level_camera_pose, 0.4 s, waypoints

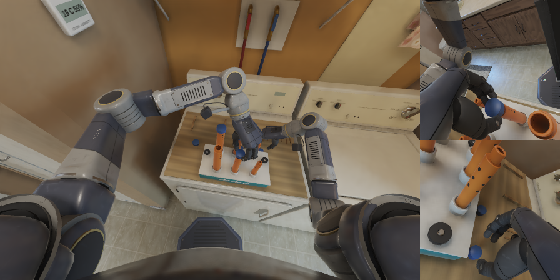R 266 590 375, 0 100 0, -91 0 42, 36, tips 15 21 124, 23 72 126, 6 72 126, -10 40 66, -21 39 59. L 108 429 246, -1 100 -1, -58 0 81, 24, tips 15 -27 124, 23 -68 125, 6 -66 125, -10 -43 56, -22 -42 51. Base. Head 0 55. Camera 1569, 0 82 57, 100 0 0
R567647344500600500409500542036t500500500i500500500m500500500r500500500l500500500 L527607311499600499442500581024t500500500i500500500m500500500r500500500l500500500 B500500500 E500500

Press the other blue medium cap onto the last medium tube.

R566647344500600500409500542036m500500499l500500499 L527610311499600499442500581009t500487496i499508498m500505498l501501501 E499500
